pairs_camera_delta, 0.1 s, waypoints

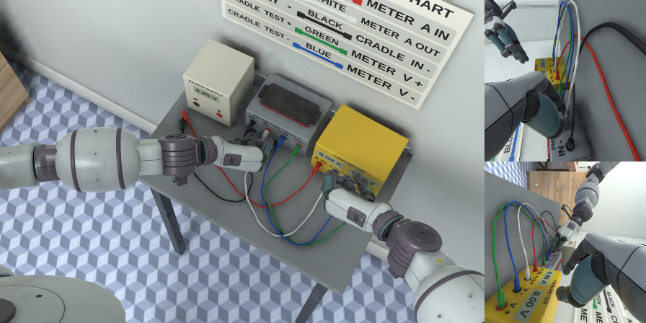R 229 35 1233, 12 -57 81, -98 -18 2, 16, tips 21 33 153, 23 83 155, 8 55 93. L 49 -57 1395, 44 -47 76, -88 -39 26, 0, tips 22 -46 153, 25 -72 154, 9 -55 79. Base. Camera 1290, 0 -42 -91

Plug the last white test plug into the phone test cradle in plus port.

R: position x=+1 y=+0 z=+1 rotation rx=+0.1 ry=+0.2 rz=+0.4 grip=+1 thumb thumb_x=+0 thumb_y=+0 thumb_z=+0 index index_x=-1 index_y=+0 index_z=+0 middle middle_x=+0 middle_y=-1 middle_z=-1 | L: position x=+4 y=-6 z=+3 rotation rx=+0.1 ry=+0.0 rz=-0.1 thumb thumb_x=+1 thumb_y=-17 thumb_z=-6 index index_x=+2 index_y=+16 index_z=-6 middle middle_x=+0 middle_y=+1 middle_z=+1 | base forward=+0 left=+0 turn_left=+0.0
